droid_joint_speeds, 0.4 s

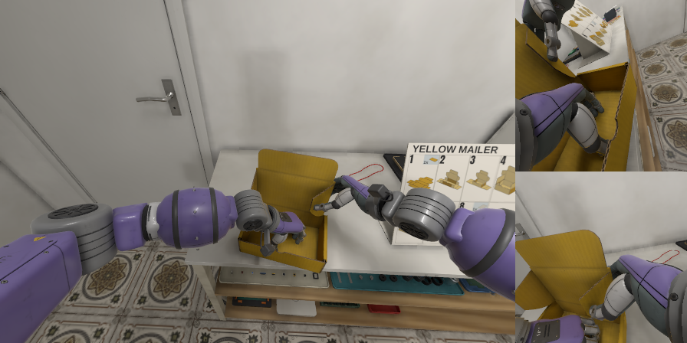R joints 68 63 -61 116 40 -33 90, 524 -132 912, 14 71 -69, 98 -19 0, 40, tips 16 19 124, 21 73 126, 4 74 125, -13 74 122. L joints 83 26 -87 95 52 -44 14, 463 -58 777, -2 -2 -100, -49 87 -1, 57, tips 15 -8 124, 21 -79 125, 4 -80 124, -13 -82 122. Torso joints 424. Base. Camera 170 7 1314, 75 6 -66, 8 -100 0

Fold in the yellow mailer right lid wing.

[0.09, -0.06, -0.08, -0.05, -0.02, -0.02, 0.04, 0.67, 0.000, 0.000, 0.000, 0.000, -0.014, 0.000, 0.000, -0.012, 0.000, 0.000, -0.012, 0.000, 0.00, 0.00, 0.00, 0.00, 0.00, 0.00, 0.00, 0.43, -0.003, 0.005, 0.002, 0.000, -0.004, -0.001, 0.000, -0.003, 0.000, 0.000, 0.000, 0.000, 0.002, 0.000, 0.000, 0.000]
